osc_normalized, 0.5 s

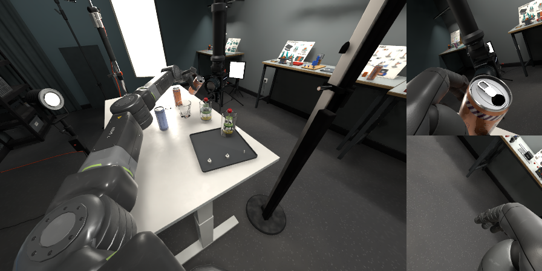R 356 -429 300, 0 0 -100, 100 0 0, 96, tips 15 -12 123, 21 106 124, 4 106 125, -13 107 122, -28 104 102. L 703 628 188, 55 -3 -83, -76 -43 -49, 42, tips 15 -16 124, 24 -72 125, 6 -75 125, -10 -42 56, -22 -41 51. Base. Head 39 36. Camera 93 56 462, 59 52 -63, 63 -77 -4

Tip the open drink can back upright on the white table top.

[0.002, -0.002, -0.001, 0.000, 0.000, 0.000, -1.00, 0.000, 0.000, 0.000, 0.000, 0.000, 0.000, 0.000, 0.000, 0.000, 0.000, 0.000, 0.000, 0.000, 0.000, 0.000, -0.406, 0.371, 0.152, -0.407, -0.070, 0.221, 0.43, 0.000, 0.000, 0.000, 0.000, 0.000, 0.000, 0.000, 0.000, 0.000, 0.000, 0.000, 0.000, 0.000, 0.000, 0.000, 0.000, 0.000, 0.000, 0.000, 0.000]
